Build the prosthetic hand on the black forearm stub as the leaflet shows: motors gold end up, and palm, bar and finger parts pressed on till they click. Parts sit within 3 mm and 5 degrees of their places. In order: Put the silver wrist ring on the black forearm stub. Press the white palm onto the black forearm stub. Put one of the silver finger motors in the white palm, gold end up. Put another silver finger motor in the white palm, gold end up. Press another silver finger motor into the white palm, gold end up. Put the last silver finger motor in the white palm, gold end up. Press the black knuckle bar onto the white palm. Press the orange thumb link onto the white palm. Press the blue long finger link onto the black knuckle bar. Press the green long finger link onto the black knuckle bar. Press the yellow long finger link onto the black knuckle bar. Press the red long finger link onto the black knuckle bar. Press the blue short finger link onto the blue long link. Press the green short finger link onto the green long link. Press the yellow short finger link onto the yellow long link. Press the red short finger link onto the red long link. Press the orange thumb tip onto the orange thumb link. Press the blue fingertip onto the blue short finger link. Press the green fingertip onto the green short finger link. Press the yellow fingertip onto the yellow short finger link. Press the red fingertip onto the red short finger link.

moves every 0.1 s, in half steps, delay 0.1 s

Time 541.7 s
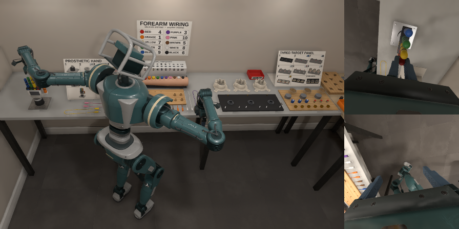C545 R561780521500600500515500401110e567732446 L287778600501600500492500600015e333728542

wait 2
L501500499500500500514
L501500499500500500512
L500500500
hold
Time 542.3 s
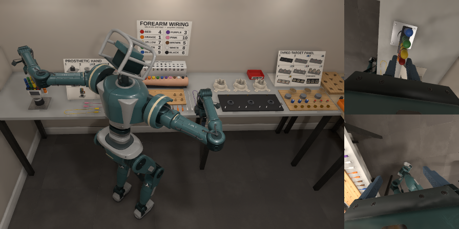C545 R561780521500600500515500401110e567732446 L287778600501600500492500600027e334728541

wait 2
L500492500
L500484503
L500478503
L500476500
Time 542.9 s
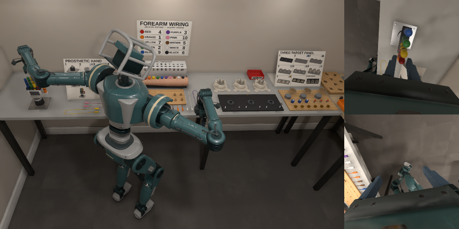C545 R561780521500600500515500401110e567732446 L287777600501600500492500600027e333728542

L501472499
L501472499
L500478500
L500484500500500500540
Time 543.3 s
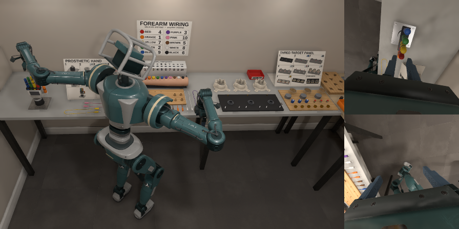C545 R561780521500600500515500401110e567732446 L287771600500600500492500600027e334725542

L503478500500500500540
L504470499500498500540
L517460500500498500540
L533456502500500500540
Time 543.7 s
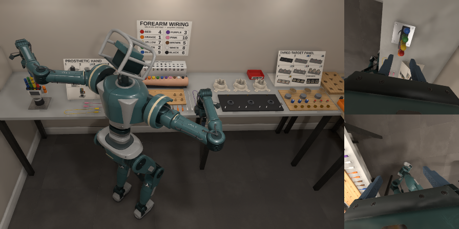C545 R561780521500600500515500401110e567732446 L287766600500600500492500600049e334722542

L555468505500500500540e507492473
L572484505500500500540
L579496506500500500534
L581498508e506512475
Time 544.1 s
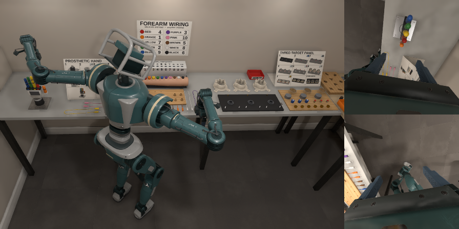C545 R561780521500600500515500401110e567732446 L298759601500600500492500600085e335720538

L582498509e500532486
L582498509e497542491
L576496506e497534497
L569494505
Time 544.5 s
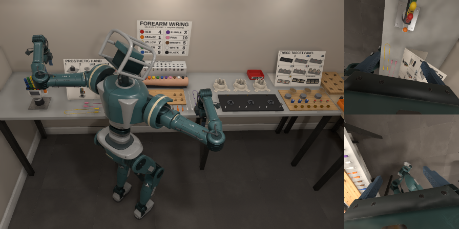C545 R561780521500600500515500401110e567733446 L315759602500600500492500600110e336725533

L554496503
L538498504e499506501
L520500503
hold
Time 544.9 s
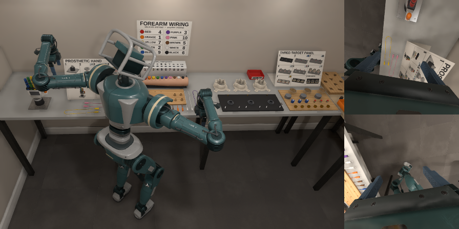C545 R561780521500600501515500401110e567732446 L327758603500600500491500600110e336727533

hold
hold
hold
hold
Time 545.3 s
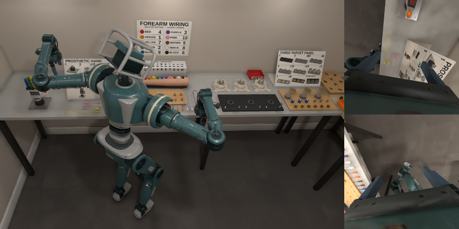C545 R561780521500600500515500401110e567732446 L328758603500600500491500600110e336728533

hold
hold
hold
hold
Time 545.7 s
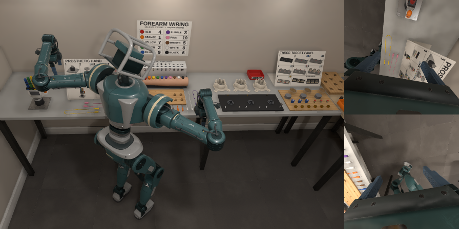C545 R561780521500600500515500401110e567732446 L328758603500600500491500600110e336728533

done
